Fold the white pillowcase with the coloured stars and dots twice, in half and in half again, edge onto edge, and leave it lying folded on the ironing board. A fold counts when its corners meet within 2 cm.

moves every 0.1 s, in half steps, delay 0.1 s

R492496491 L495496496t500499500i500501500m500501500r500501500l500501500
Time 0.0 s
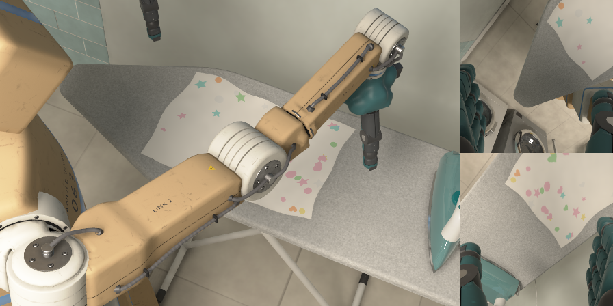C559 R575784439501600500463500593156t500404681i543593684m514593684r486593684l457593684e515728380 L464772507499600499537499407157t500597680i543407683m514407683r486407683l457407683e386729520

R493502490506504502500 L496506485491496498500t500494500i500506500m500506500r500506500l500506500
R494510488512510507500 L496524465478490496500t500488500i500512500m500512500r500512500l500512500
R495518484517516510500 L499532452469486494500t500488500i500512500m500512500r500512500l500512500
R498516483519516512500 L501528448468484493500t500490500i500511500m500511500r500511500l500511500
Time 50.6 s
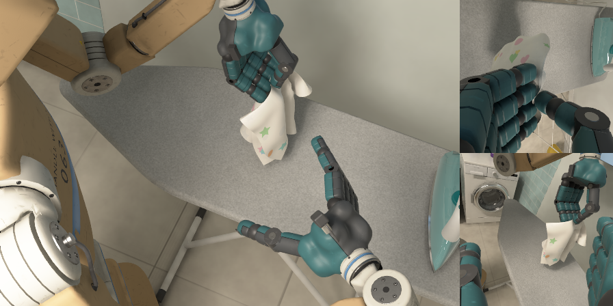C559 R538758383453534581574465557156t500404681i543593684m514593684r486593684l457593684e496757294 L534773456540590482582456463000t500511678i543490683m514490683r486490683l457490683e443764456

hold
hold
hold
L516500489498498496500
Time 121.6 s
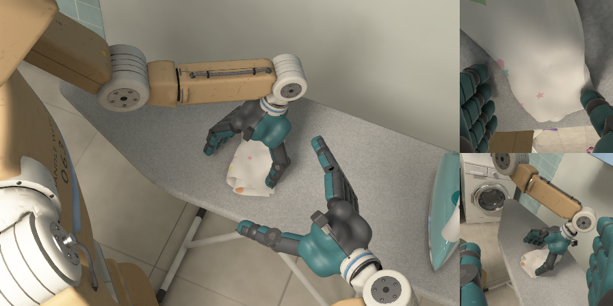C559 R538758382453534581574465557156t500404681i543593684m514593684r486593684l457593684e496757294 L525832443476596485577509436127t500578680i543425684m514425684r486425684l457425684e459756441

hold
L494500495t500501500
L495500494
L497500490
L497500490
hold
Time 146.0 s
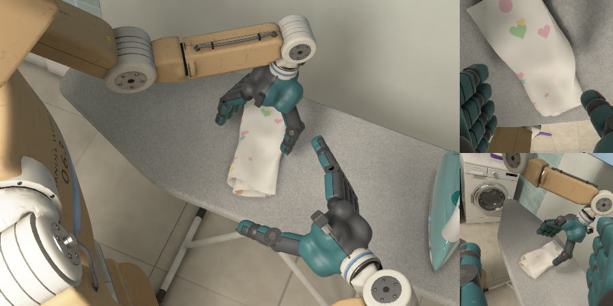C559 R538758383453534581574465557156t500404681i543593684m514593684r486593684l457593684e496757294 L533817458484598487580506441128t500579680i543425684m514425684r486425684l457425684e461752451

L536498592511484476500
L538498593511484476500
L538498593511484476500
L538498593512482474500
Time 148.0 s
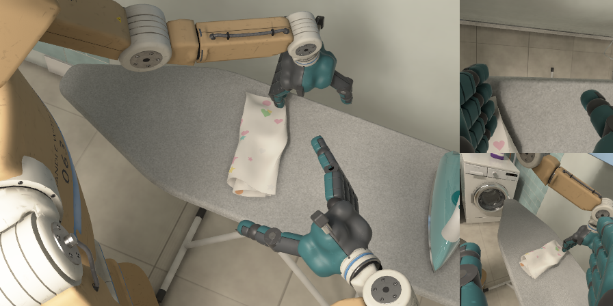C559 R538758383453534581574465557156t500404681i543593684m514593684r486593684l457593684e496757294 L566825485526595517592480467128t500579680i543425684m514425684r486425684l457425684e469743456

L494508498
L493508500
L488506499
L484504498
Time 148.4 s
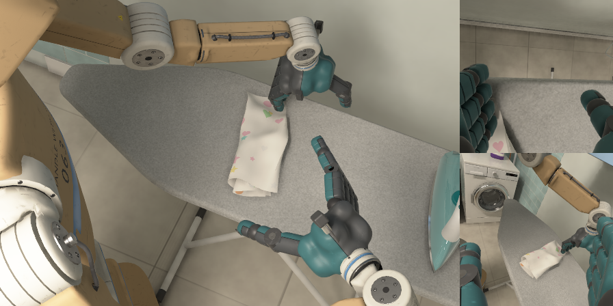C559 R538758382453534581574465557156t500404681i543593684m514593684r486593684l457593684e496757294 L566827485526595517592480467128t500579680i543425684m514425684r486425684l457425684e470742456

L480504500
L478504499
L476504499l500499500
L478504499
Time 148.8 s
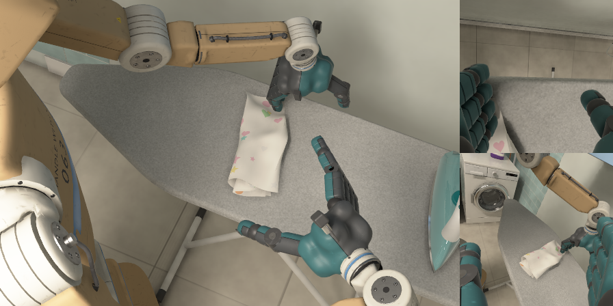C559 R538758382453534581574465557156t500404681i543593684m514593684r486593684l457593684e496757294 L565827485526595517592481467127t500579680i543425684m514425684r486425684l457425684e468744456

L478504499
L480504500
L483504500
Ll500498499
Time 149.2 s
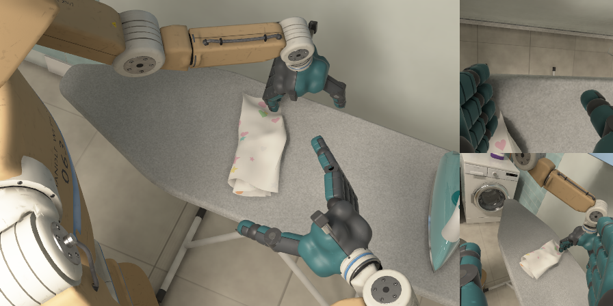C559 R538758382453534581574465558156t500404681i543593684m514593684r486593684l457593684e496757294 L562827485526595517592480467127t500579680i543426684m514426684r486426684l457426684e465747455

hold
hold
L490492500l500497499
L490480500
L494472501
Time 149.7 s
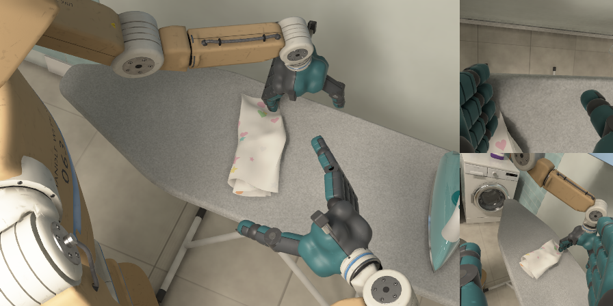C559 R538758383453534581574465558156t500404681i543593684m514593684r486593684l457593684e496757294 L562827485526595517593481467128t500579680i543425684m514425684r486425684l457425684e464749455

L497468500l500499500
L497466500
L493470502
L482476514494502505500
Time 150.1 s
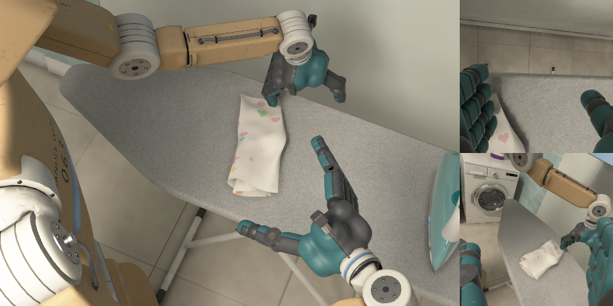C559 R538758382453534581574465557156t500404681i543593684m514593684r486593684l457593684e496757294 L562820485527595517592480467128t500579680i543425684m514425684r486425684l457425684e462750455

L467486528487506510500
L452492541483510512500
L444500545480512513500
L441502549479510514500
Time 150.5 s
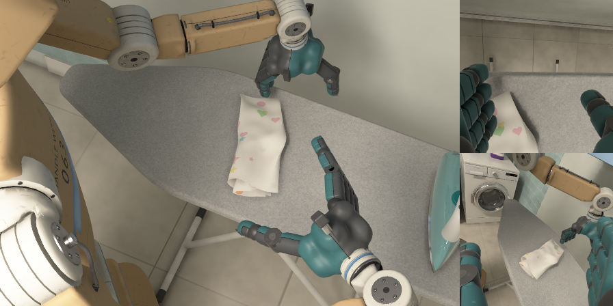C559 R538758383453534581574465557156t500404681i543593684m514593684r486593684l457593684e496757294 L554819491520598507592483464128t500579680i543425684m514425684r486425684l457425684e460748465

L445502544479510514500
L465498527
L487496508495502504500
hold
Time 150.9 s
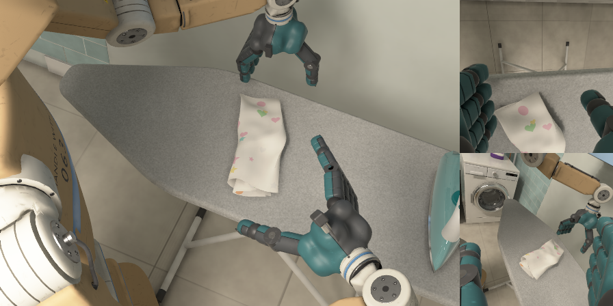C559 R538758383453534581574465557156t500404681i543593684m514593684r486593684l457593684e496757294 L546820498513599494591486461128t500579680i543425684m514425684r486425684l457425684e460745472

hold
L488498493502496501500t500497500i500503500m500503500r500503500l500503500
L484500488502494504500t500496501i500501500m500501500r500501500l500501500
L481502486502492504500t500487502i500505501m500505501r500505501l500505501
